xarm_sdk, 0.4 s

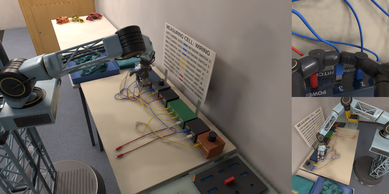R 668 407 40, -15 27 -95, -21 93 30, 0, tips 0 -13 158, 30 97 175, 0 7 161, -30 98 175. Base. Camera 413 -843 909, 19 76 -62, 97 -23 1
arm.set_servo_cartesian([668.4, 407.2, 40.5, 162.7, -4.7, -165.9])
arm.set_gripper_position(0)
arm.move_thumb(0.0, -13.0, 158.5)
arm.move_index(30.3, 97.4, 175.3)
arm.move_middle(0.0, 7.3, 160.8)
arm.move_ring(-30.3, 97.7, 174.9)
base.move(0.0, 0.0, 0.0)

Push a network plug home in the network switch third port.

arm.set_servo_cartesian([675.9, 409.1, 38.3, 162.4, -4.7, -165.5])
arm.move_thumb(0.0, -8.0, 155.5)
arm.move_index(30.3, 96.4, 175.3)
arm.move_middle(0.0, -2.2, 155.3)
arm.move_ring(-30.3, 96.2, 175.9)
